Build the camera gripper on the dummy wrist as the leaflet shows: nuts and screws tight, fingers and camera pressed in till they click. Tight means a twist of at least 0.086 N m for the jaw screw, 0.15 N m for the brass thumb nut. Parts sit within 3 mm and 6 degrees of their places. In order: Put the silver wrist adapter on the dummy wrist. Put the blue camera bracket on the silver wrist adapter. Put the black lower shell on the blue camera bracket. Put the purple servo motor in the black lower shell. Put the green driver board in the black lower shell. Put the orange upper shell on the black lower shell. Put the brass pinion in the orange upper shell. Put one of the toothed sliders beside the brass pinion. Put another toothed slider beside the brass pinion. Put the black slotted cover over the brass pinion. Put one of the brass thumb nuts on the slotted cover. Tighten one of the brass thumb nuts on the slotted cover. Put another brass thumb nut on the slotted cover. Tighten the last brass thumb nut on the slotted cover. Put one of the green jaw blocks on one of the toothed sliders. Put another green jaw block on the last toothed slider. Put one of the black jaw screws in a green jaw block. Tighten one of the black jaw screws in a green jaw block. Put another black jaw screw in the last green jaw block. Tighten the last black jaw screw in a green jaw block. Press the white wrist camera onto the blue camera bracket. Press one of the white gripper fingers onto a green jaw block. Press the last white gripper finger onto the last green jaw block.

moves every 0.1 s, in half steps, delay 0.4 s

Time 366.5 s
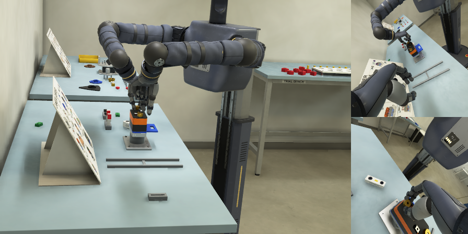C516 R469627731499600500586501550014t514532624i525561626m506561625r490540564l479539558e430561785 L485605635500600500530500405026t514474624i524433625m506433625r490460566l478461560e557555647

R502500504497604499500r500501497l500500498
R502500504498590501500e507444551
R503500503498576501500r500501497l500500498e513432520
R503500503500564500500e520414496
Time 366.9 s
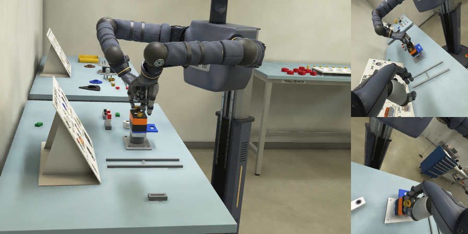C516 R469627731499600501595501468013t513532624i525560625m506560624r490540561l479540555e425559806 L485605635500600500530500405026t514474624i524433625m506433625r490460566l478461560e557554647

R504500505500554500500e518430490
R504500505500550500500t506518494r500501499l500501499e507478501
R504500505500552500500e494528516
R504500505500560500500e489542511
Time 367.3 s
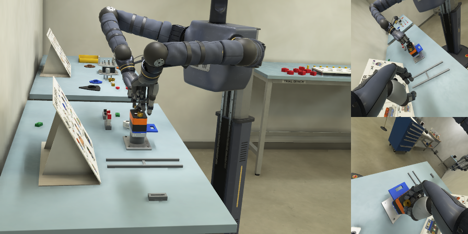C516 R469627731499600501558501418013t513532624i525561626m506560625r490541558l479540553e426548817 L485605635500600500530500405026t514474624i524433625m506433625r490460566l478461560e557555647

R506502504500572500500i497489496r499501499l500501499
R505500502499584503500e488546472
R505500502499596503500
R506500499499608503500e502530397
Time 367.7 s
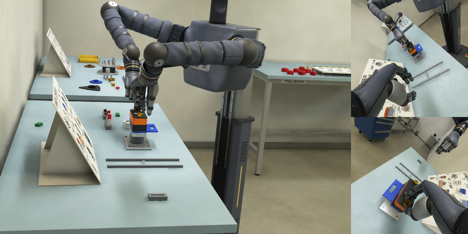C516 R469627731500600501522501402013t514533624i525561626m506561625r490542557l478541552e428543817 L485605635500600500530500405026t514474624i524433625m506433625r490460566l478461560e557555647

R506500499500608500500
R506500499501598502500e517518386
R504500500501580502500
R504500500501564502500
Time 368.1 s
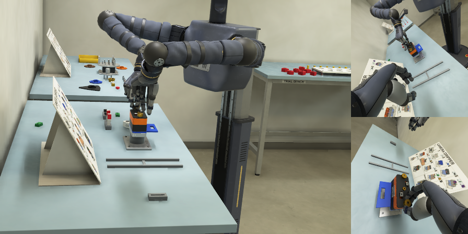C516 R469627732500600501458501409013t515533624i524562626m506561625r490542556l478542551e425552812 L485605635500600500530500405026t514474624i524433625m506433625r490460566l478461560e557554647

R504500498501544502500e517508449
R504500498501526502500e517492462
R504498498501512502500
hold
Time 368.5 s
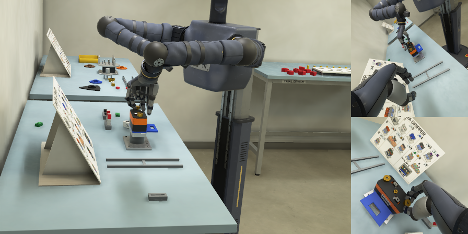C516 R469627732501600500411500454013t515533624i524562626m506560625r490542556l478542551e429557791 L485605635500600500530500405026t514474624i524433625m506433625r490460566l478461560e557554647

hold
Rt502510497i499492497m500496498
Rt500502500i500499500m500499500
R504500498t500499500i500501500m500501500
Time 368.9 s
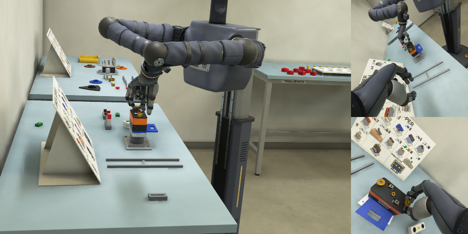C516 R470627732500600500404500471013t515533624i524562626m506560625r490542556l478542551e431557784 L485605635500600500530500405026t514474624i524433625m506433625r490460566l478461560e557555647

Rt500498500i500503500m500503500
R502498499500494500500t501497500i499503500m500504500
R502496499500486500500t501495500i499505500m500504500r500499501l500499501
R501492502500466500500t500496500i500503500m500504500r501497503
R499490503502444499500i500501499r500498506l501498505e483474557
R499490503502418499500m501501500l501499504e479470587
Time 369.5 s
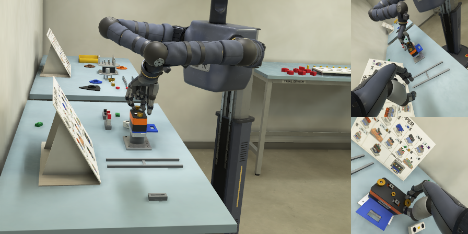C516 R470627731500600500405500470018t515531624i524565626m506563625r490542556l478542551e431557783 L485604635500600500530500405026t514474624i524433625m506433625r490460566l478461560e557555647

R499492503500398500500m501499500e481476613
R499496503499388498500r500500502l501499503e486480626
R499498503499388498500r500500502
R498498501499398498500l501499503
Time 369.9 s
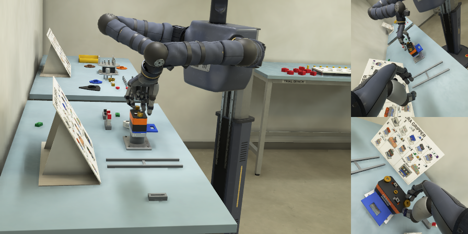C516 R470625731500600501418500442026t515527625i524567626m506568625r490540560l478540554e429554790 L485605635500600500530500405026t514474624i524433625m506433625r490460566l478461560e557555647

R500498500499410498500r500500502l500500502e512450538
R499498498499426498500r500500502
R499498498499442498500r500500502
R497500499499450498500e505486496
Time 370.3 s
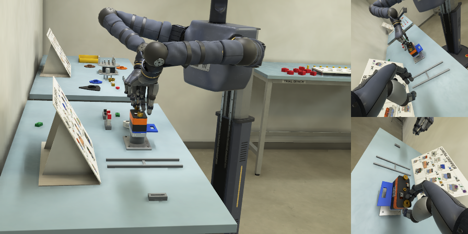C516 R470625732499600502485501401025t515526624i523567625m507567625r490540563l479539557e426549813 L485605635500600500530500405026t514474624i524433625m506433625r490460566l478461560e557554647

R497500499498452501500e492530506
R497500499498448501500e482562514
R498500501499436498500e481582506
R498500501501422497500
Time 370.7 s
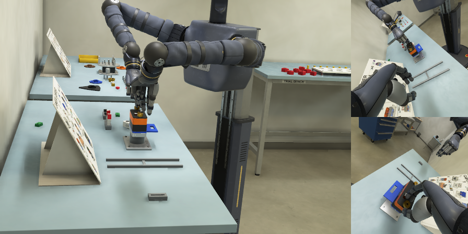C516 R470625732500600501535501406025t515526624i523567625m507567625r490540566l479539559e429539817 L485605635500600500530500405026t514474624i524433625m506433625r490460566l478461560e557554647

R500500500502406499500
R503500497500392500500
R503500497500386500500e503530412
R501500497500384500500
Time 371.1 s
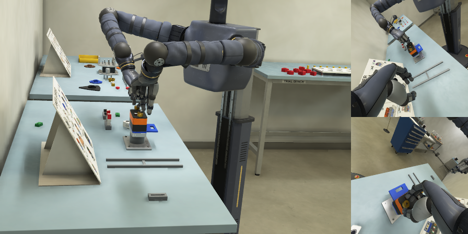C516 R469625732500600500571500429025t515526624i523567625m507567625r490540566l479539559e426549818 L485604635500600500530500405026t514474624i524433625m506433625r490460566l478461560e557555647

R501500497500384500500e519506398
R502502499503388501500
R500502500501396502500e530482409
R500506500501406502500
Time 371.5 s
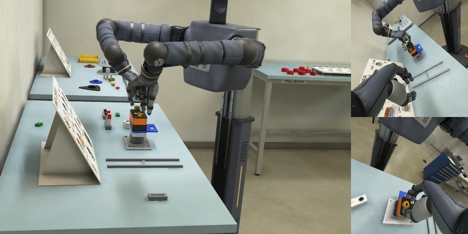C516 R469625731500600500600500500025t515526624i523567625m507567625r490540566l479539559e425561805 L485605635500600500530500405026t514474624i524433625m506433625r490460566l478461560e557555647

R500508500502424504500
R500512500501444502500e519498459
R497510499501464502500
R498506501499478503500
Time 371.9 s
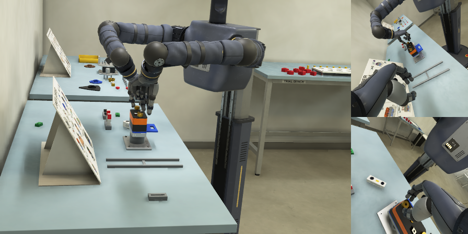C516 R470625731501600500570500571025t515526624i523567625m507567625r490540566l479539559e430561785 L485605635500600500530500405026t514474624i524433625m506433625r490460566l478461560e557554647

hold
hold
R500500500500500500500t500501500
Rt500505500i500496500m500495500
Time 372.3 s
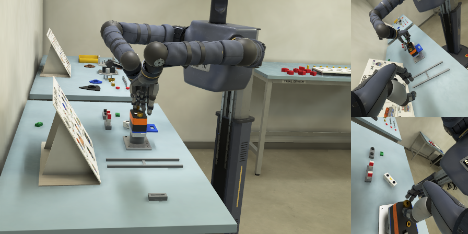C516 R470627731500600501540499592025t515526624i523567625m507567625r490540566l479539559e435560776 L485605635500600500530500405026t514474624i524433625m506433625r490460566l478461560e557555647

hold
Rt500505500i500496500m500495500
R500500500500504500500t500500499i500495500m500495500
R501500502500524500500t500499500m500495500
R499502503500550500500t500504499i500499500m500499500
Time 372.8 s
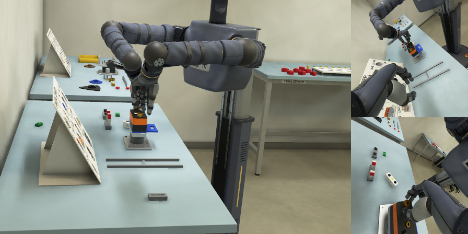C516 R470627731500600500537500593021t515529625i523565625m507564625r490540566l479539559e435560775 L485605635500600500530500405026t514474624i524433625m506433625r490460566l478461560e557554647

R498502501500580500500t501512497i499498498m499498498r500500498l500501499e476504551
R498500501500604500500t502519495i499495498m499496497r500500497l501500497
R499500503500614500500t504519494i499493497m499493496e469498590
R500500504500618500500r500500497l501501497
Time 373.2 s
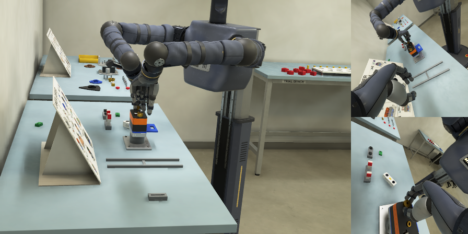C516 R470627731500600500548500588017t515529625i524561626m507560626r490540566l479539559e434561776 L485605635500600500530500405026t514474624i524433625m506433625r490460566l478461560e557554647

R501498506498618501500i499492498r500500497l501501497e479488603
R502498506498616501500t505516495
R502498506497610499500m500494498r500500497l500500498e494468594
R502500506497604499500
